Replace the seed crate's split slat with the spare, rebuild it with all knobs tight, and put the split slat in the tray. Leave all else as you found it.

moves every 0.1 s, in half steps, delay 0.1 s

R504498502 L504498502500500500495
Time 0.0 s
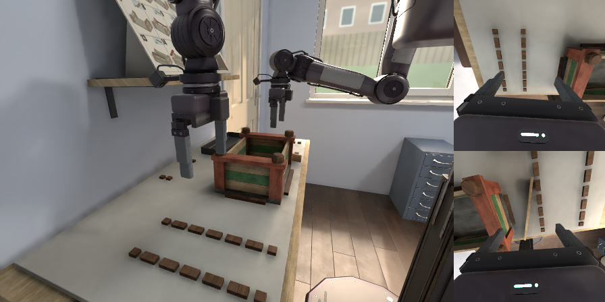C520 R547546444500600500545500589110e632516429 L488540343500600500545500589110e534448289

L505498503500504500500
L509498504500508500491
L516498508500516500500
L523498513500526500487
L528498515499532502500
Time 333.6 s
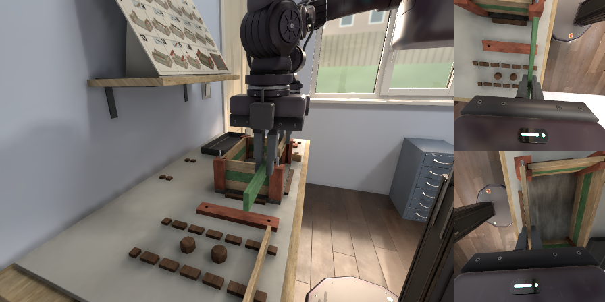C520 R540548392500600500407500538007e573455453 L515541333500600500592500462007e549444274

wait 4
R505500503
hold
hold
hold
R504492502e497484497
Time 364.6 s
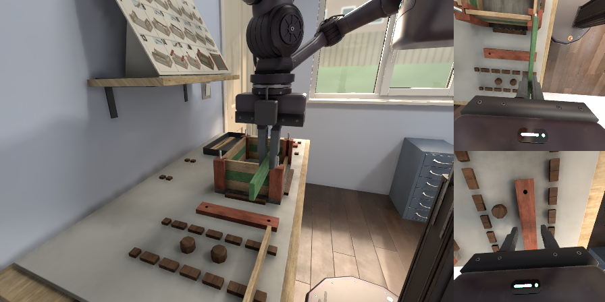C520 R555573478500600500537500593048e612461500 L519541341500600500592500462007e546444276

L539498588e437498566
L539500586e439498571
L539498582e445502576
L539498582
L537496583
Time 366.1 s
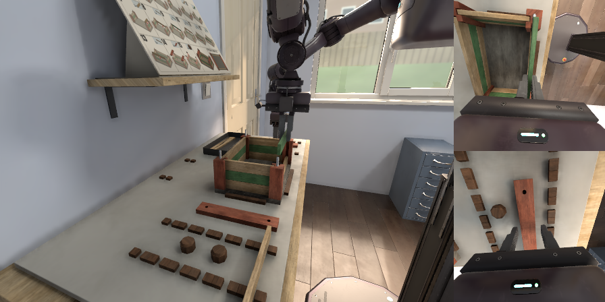C520 R555573479500600500537500593048e612461500 L541546393500600500592500462007e519449328

L501514498
L503508499
L503504499
hold
hold
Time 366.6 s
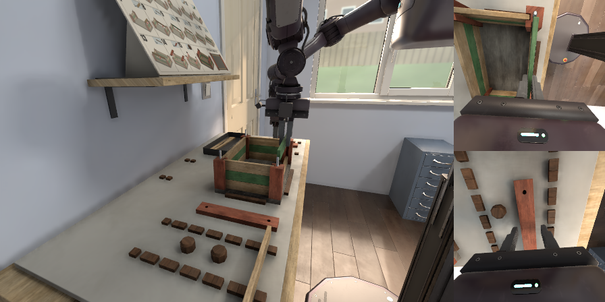C520 R555573479500600500537500593048e612461500 L541550393500600500592500462007e519452329

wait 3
L502500496
hold
L501498498
L501498498
hold
hold
L501502498
L501504498500498500500
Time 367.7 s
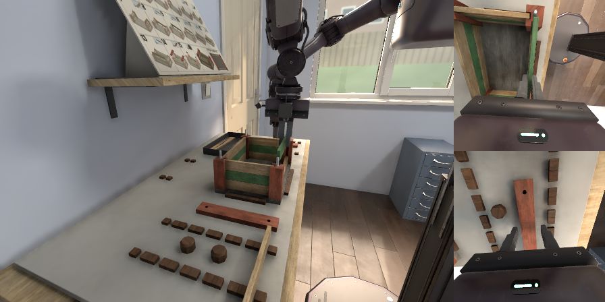C520 R555573479500600500537500593048e612461500 L540550393500600500592500462007e519452328

L501504498
L501502498500500500500
L501502498
L503504499
hold
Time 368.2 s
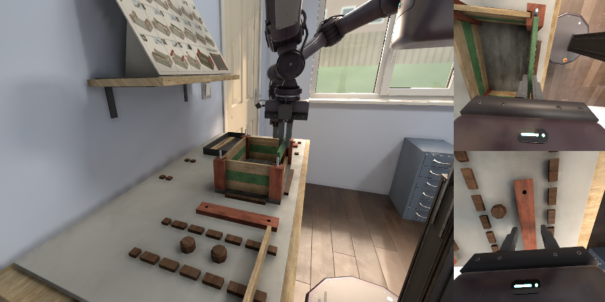C520 R555573479500600500537500593048e612461500 L540551393500600500593500462007e519452328

L501502498
L499504497
L501504498
L503502499
L503504499
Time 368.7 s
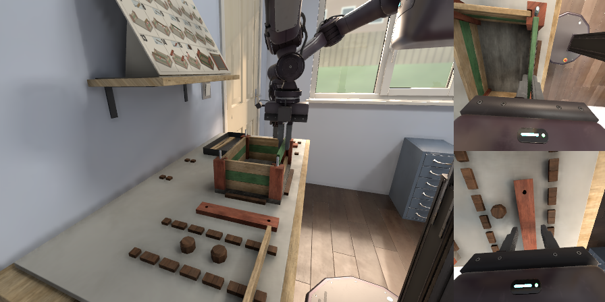C520 R555573479500600500537500593048e612461500 L540552393500600500593500462007e519453329

L503508499
L503510499
L503510499
L503510499
L501510498
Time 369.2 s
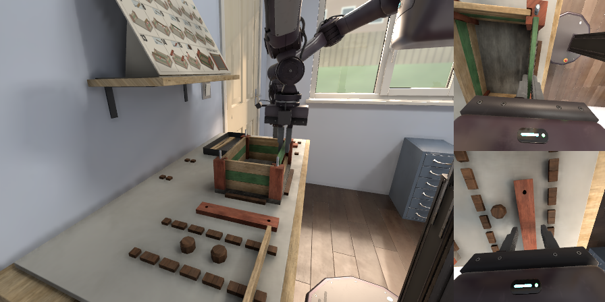C520 R555573479500600500537500593048e612461500 L540555393500600500593500462007e519454329

L501510498
L501510498
L501510498
L501510498
L501510498
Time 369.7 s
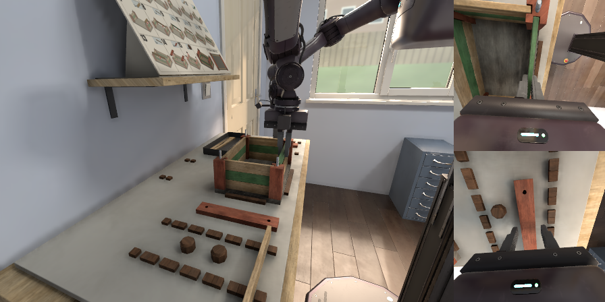C520 R555573479500600500537500593048e612461500 L540558393500600500593500462007e520456330

L503508499
L503508499
L501510498
L501512498
L501510498
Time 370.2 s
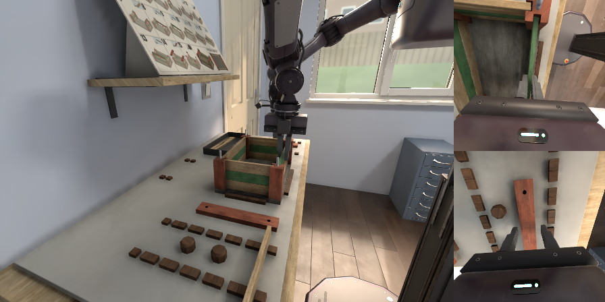C520 R555573479500600500537500593048e612461500 L540561393500600500593500462007e520458330

L501510498
L501510498
L501508498
L501504498
L501504498
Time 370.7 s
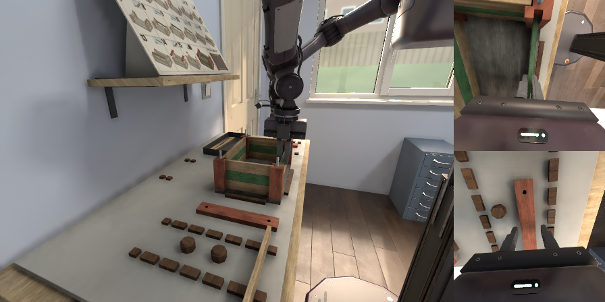C520 R555573479500600500537500593048e612461500 L540564393500600500593500462007e520459330

L503504499
Le498496508
L503502499
L503502499
L501504498
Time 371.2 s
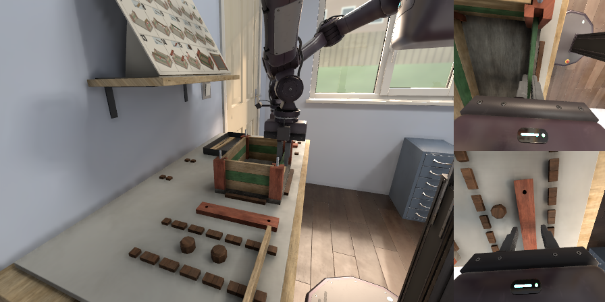C520 R555573479500600500537500593048e612461500 L540565393500600500593500462007e520459331

L501504498
hold
L501502498
L501504498
L502506496
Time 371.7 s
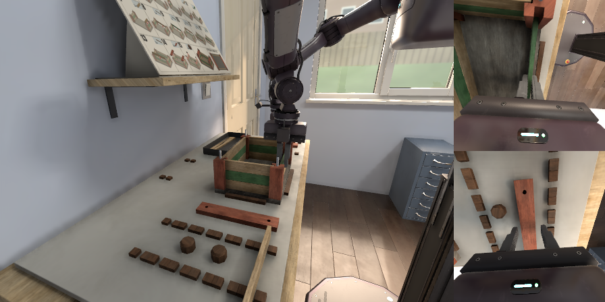C520 R555573479500600500537500593048e612461500 L540566393500600500593500462007e520460331

L501498498
hold
hold
hold
hold
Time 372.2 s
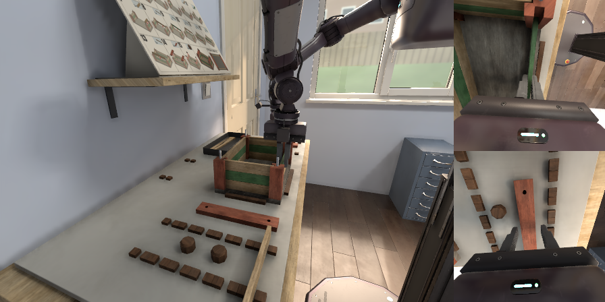C520 R555573479500600500537500593048e612461500 L540566393500600500593500462007e520460331

hold
L501500498500500500519
hold
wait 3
L503498497
hold
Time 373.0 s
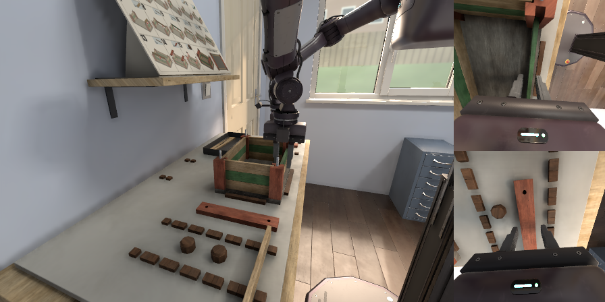C520 R555573479500600500537500593048e612461500 L540566393500600500593500462026e520460331

hold
hold
L501490498
L501478498
L501458498
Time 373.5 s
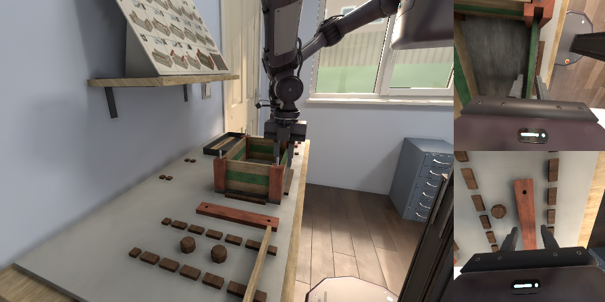C520 R555573479500600500537500593048e612461500 L540564393500600500593500462026e520459331

L502442496
L501438489
L496442480
L487450461
L480460442e507468437
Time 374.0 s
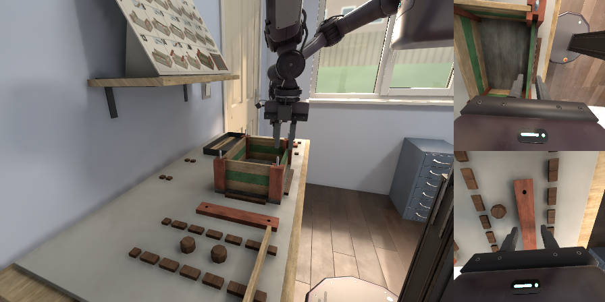C520 R555573479500600500537500593048e612461500 L539550390500600500593500462026e519452326

L474472427e515472423
L472484417e524480414
L470492411
L469498409
L470502407
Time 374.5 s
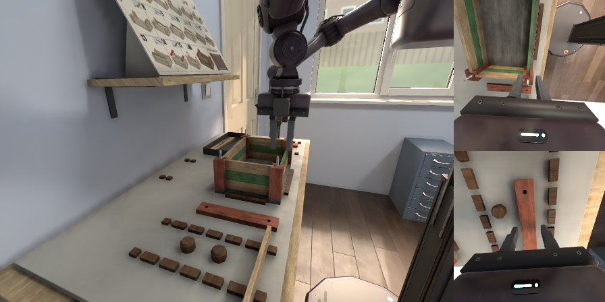C520 R555573479500600500537500593048e612461500 L531544369500600500593500462026e525446303

L470502407
L469504409
L469506411
L467514414
L467524419
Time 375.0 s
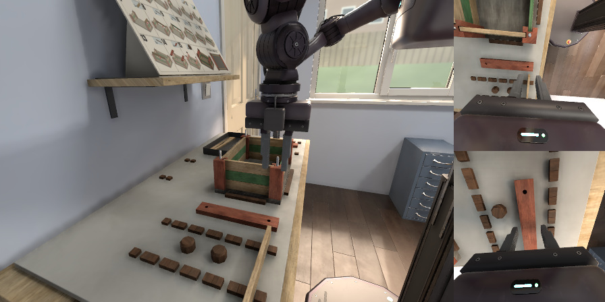C520 R555573479500600500537500593048e612461500 L522546343500600500593500462026e541445281

L472532421
L476536423
L477538426
L476540427
L476542432
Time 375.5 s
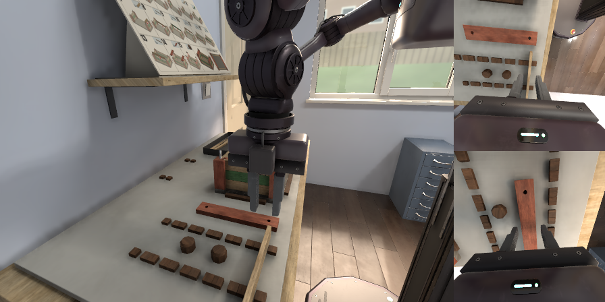C520 R555573479500600500537500593048e612461500 L514556322501600500593500462026e551445273

L477542439
L487540457
L495536478
L501536494
L502536501
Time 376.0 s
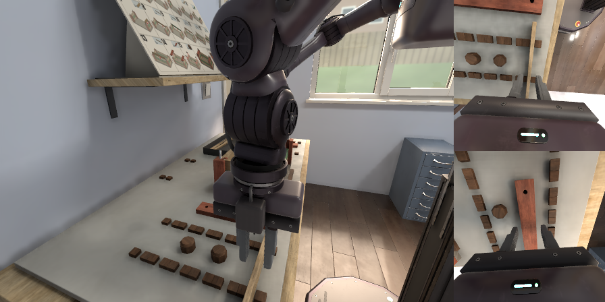C520 R555573478500600500537500593048e612461500 L509568310501600500593499462026e551447273

L504536502
L502532501
L502522501
L502514501
hold
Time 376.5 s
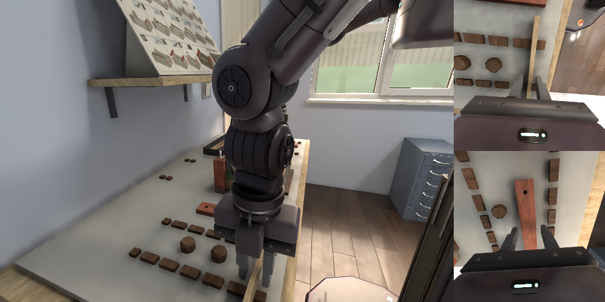C520 R555573479500600500537500593048e612461500 L509576310500600500593500462026e546450277

L504500502
hold
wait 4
L503496503
hold
hold
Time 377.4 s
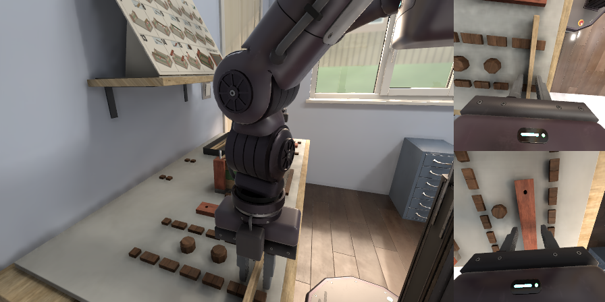C520 R555573479500600500537500593048e612461500 L509577310500600500593500462026e546450277

hold
L502498501500500500474
hold
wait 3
L502498501
hold
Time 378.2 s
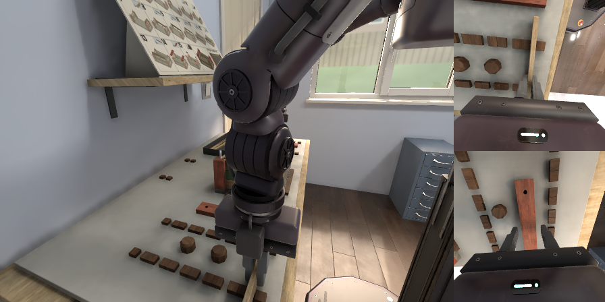C520 R555573479500600500537500593048e612461500 L509577310500600500593500462007e546450277

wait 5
L502494501
L502488501
L502480501
L504472502
L505458503
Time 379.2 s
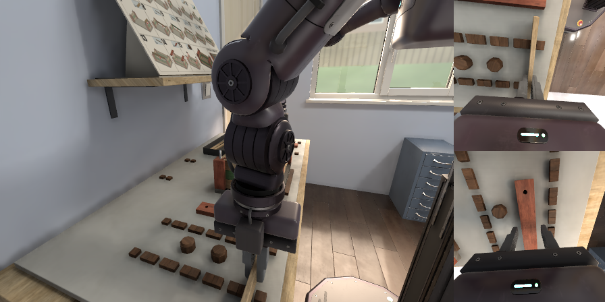C520 R555573478500600500537500593048e612461500 L509574310500600500593500462007e547450276

L504444506
L505432509
L507424514
L512424526
L516430541
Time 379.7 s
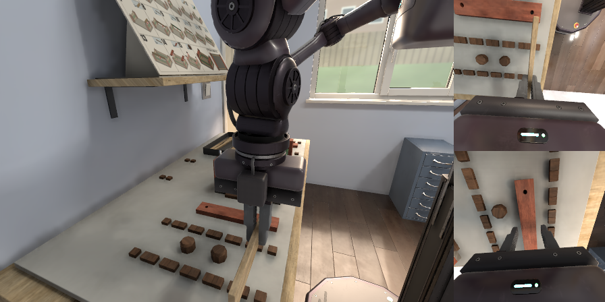C520 R555573479500600500537500593048e612461500 L510557313500600500593500462007e554445271

L518438557
L521446569
L528458577
L533470581
L537486587e444500540
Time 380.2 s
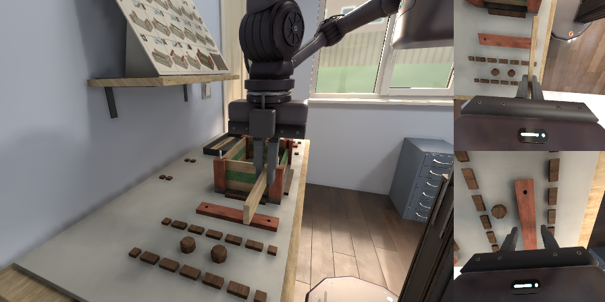C520 R555573479500600500537500593048e612461500 L516542330500600500593500462007e553445272

L538498590e434500551
L537500592
L537496592
L537496592
L538500590
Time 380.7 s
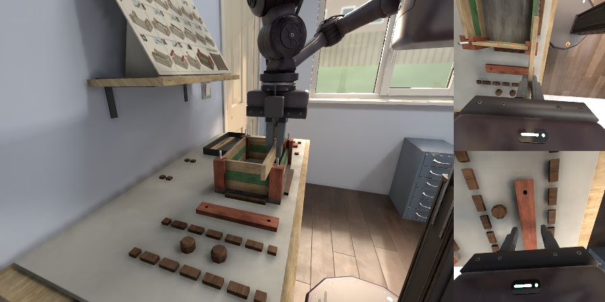C520 R555573479500600500537500593048e612461500 L525541355500600500593500462007e537445285

L539500588
L540500589e451506596
L540500591e455494603
L539500588e463490604
L531502576e475498592
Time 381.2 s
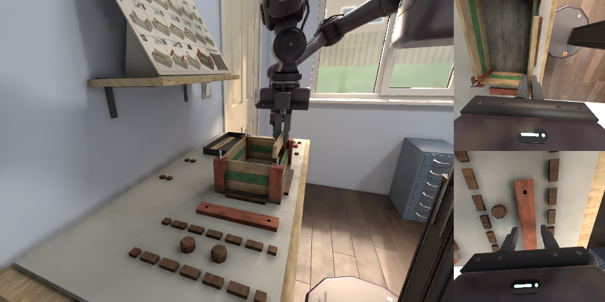C520 R555573479500600500537500593048e612461500 L535542380500600500593500462007e523447310

L526506563
L518510541
L510514520
L506520507
L502522501
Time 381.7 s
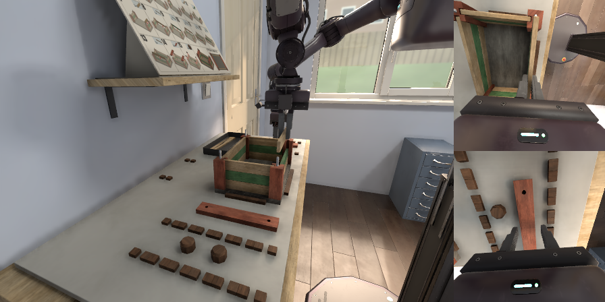C520 R555573479500600500537500593048e613462500 L540545393500600500593500462007e519448328

L501522498
L502520496
L503514497
L503508499
L501504498
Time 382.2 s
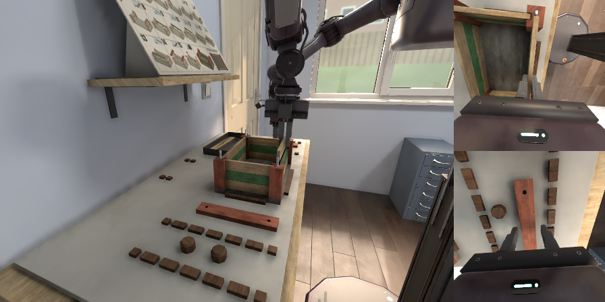C520 R555573479500600500537500593048e613462500 L540550393500600500593500462007e519451329

L502500496
hold
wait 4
L502500496
hold
hold
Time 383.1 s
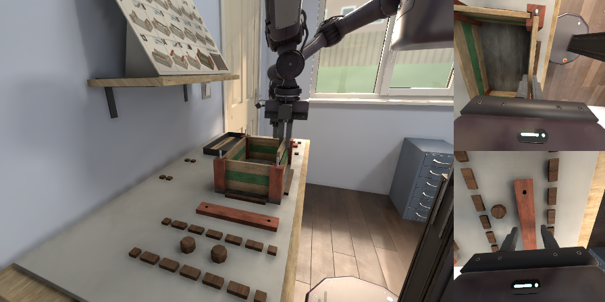C520 R555573479500600500537500593048e613462500 L540551393500600500593500462007e519452329

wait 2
L503500499
hold
L503502499
L503504499
hold
L503502497
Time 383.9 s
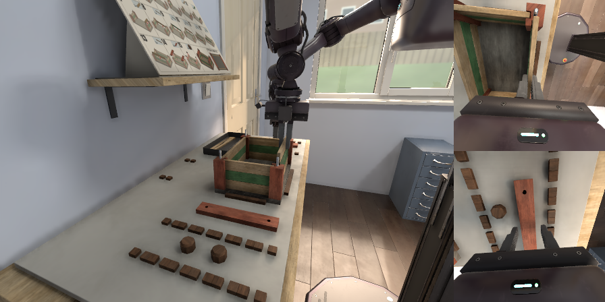C520 R555573479500600500537500593048e613462500 L541552393500600500593500462007e519452329

L501504498
L501506498
L501508498
L503508499
L503508499
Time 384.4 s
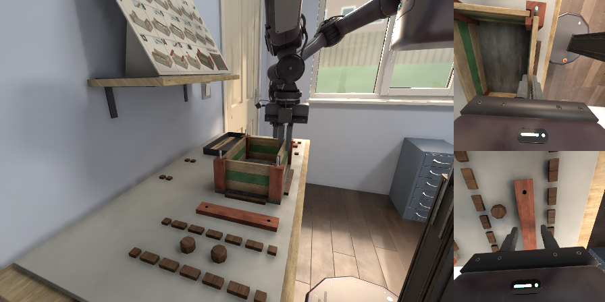C520 R555573479500600500537500593048e613462500 L540553393500600500593500462007e519453329

L503510499
L501510498
L501510498
L503510497
L503508497
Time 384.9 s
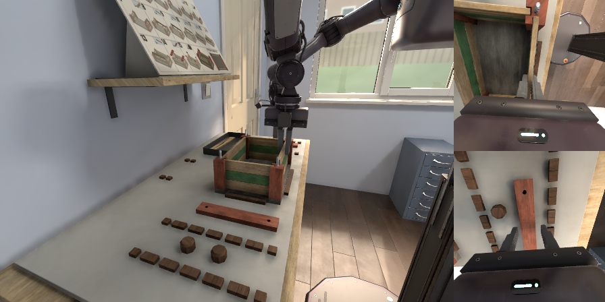C520 R555573479500600500537500593048e613462500 L540556393500600500593500462007e519455329

L503506499
L503504499
L503502499
L501502498
L501504498
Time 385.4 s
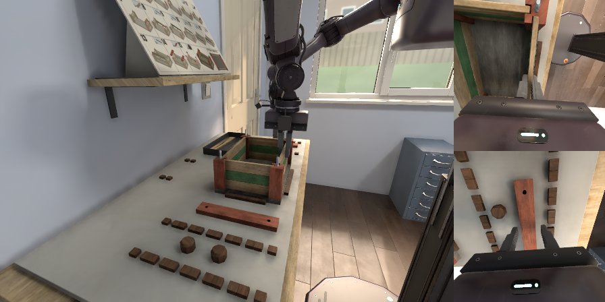C520 R555573479500600500537500593048e613462500 L541558393500600500593500462007e520456330

L501504498
L503504499
L503504499
hold
L501504498
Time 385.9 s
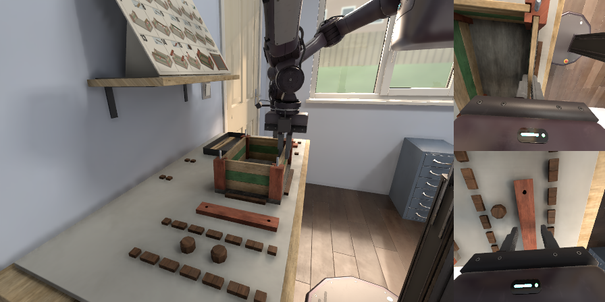C520 R555573479500600500537500593048e613462500 L541559393500600500593500462007e520457330

L501506498
L501498498
hold
hold
hold
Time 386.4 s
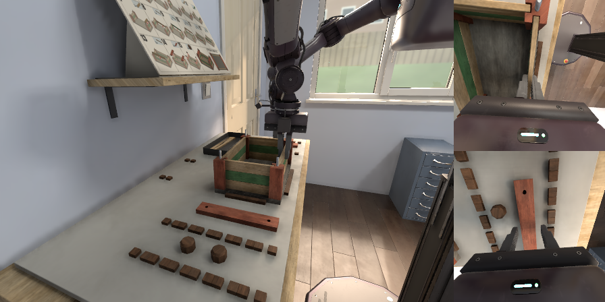C520 R555573479500600500537500593048e613462500 L540559393500600500593500462007e520457330

hold
hold
L503500499500500500519
hold
hold
hold
